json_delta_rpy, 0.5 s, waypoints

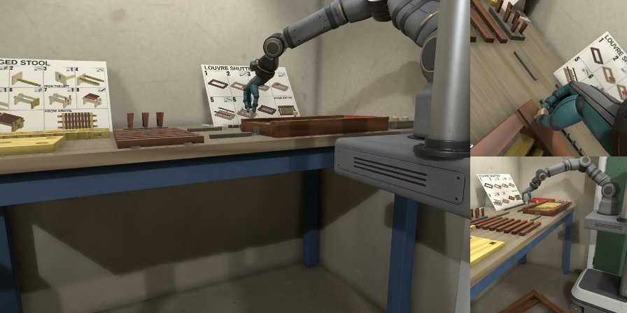R 601 214 877, -2 2 -100, 96 27 -1, 11, tips 13 27 105, 18 51 105, 3 49 106. Base. Camera -389 582 893, 94 -29 -17, -30 -95 -2

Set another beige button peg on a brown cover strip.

{"arm": {"position": {"x": -0.6, "y": -1.2, "z": -7.5}, "grip": 0.00, "thumb": {"thumb_x": 0.3, "thumb_y": 8.4, "thumb_z": -2.4}, "index": {"index_x": -0.3, "index_y": -4.8, "index_z": -1.4}, "middle": {"middle_x": 0.6, "middle_y": -4.4, "middle_z": -2.0}}, "base": {"forward": -0.1, "left": 0.0, "turn_left": 0.0}}
